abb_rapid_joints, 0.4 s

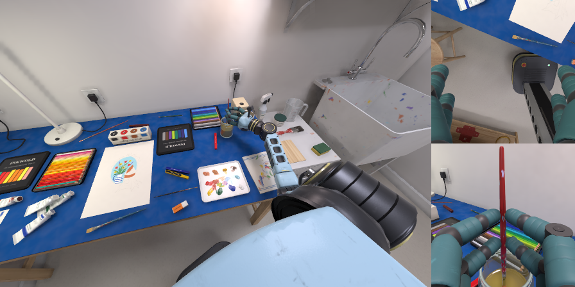R joints 3 20 30 84 100 -46 8, 582 -443 158, 96 26 0, 26 -96 0, 3, tips 19 -10 131, 19 10 131, -19 10 131, -19 -10 131. L joints 119 57 -90 87 105 -115 123, 465 327 404, 0 0 -100, 0 -100 0, 112, tips 19 66 131, 19 -66 131, -19 -66 131, -19 66 131. Torso joints 656. Base. Head -34 49. Camera 118 -44 613, 54 -37 -75, -56 -83 0
T_ROB_R: MoveAbsJ [2.9,19.6,29.6,83.9,99.7,-45.6,8.4], vmax, fine, tool0;
T_ROB_R: g_MoveTo 3.3;
T_ROB_R: Set_thumb [18.6,-10.0,130.7];
T_ROB_R: Set_index [18.6,9.5,130.6];
T_ROB_R: Set_middle [-18.6,9.9,131.1];
T_ROB_R: Set_ring [-18.6,-9.8,130.9];
T_ROB_L: MoveAbsJ [119.5,57.3,-90.1,86.5,105.5,-115.3,122.7], vmax, fine, tool0;
T_ROB_L: g_MoveTo 111.7;
T_ROB_L: Set_thumb [18.6,66.1,131.1];
T_ROB_L: Set_index [18.6,-66.1,131.0];
T_ROB_L: Set_middle [-18.6,-66.1,131.0];
T_ROB_L: Set_ring [-18.6,66.1,131.1];
Set_torso [656.0];
Set_base [0.0,0.0,0.0];
Set_head [-34.3,48.8];

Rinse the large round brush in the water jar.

T_ROB_R: MoveAbsJ [3.4,18.9,29.6,82.0,100.2,-46.0,6.2], vmax, fine, tool0;
T_ROB_R: g_MoveTo 0.0;
T_ROB_R: Set_thumb [18.6,-8.2,130.1];
T_ROB_R: Set_index [18.6,5.4,129.0];
T_ROB_R: Set_middle [-18.6,5.9,129.6];
T_ROB_R: Set_ring [-18.6,-5.7,129.1];
